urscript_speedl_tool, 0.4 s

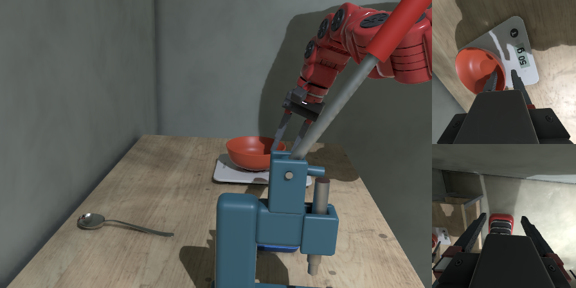R 666 55 1215, 0 100 0, 99 0 -10, 80. L 160 316 891, -30 95 10, 86 32 -39, 32. Camera 384, 1 32 95, 100 -2 0

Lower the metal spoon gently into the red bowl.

speedl(in_tool([0.000, 0.000, 0.000, 0.00, 0.00, 0.00]), a=5) # right
rq_move(0) # right
speedl(in_tool([-0.004, -0.009, -0.036, 0.00, 0.00, -0.01]), a=5) # left
rq_move(154) # left
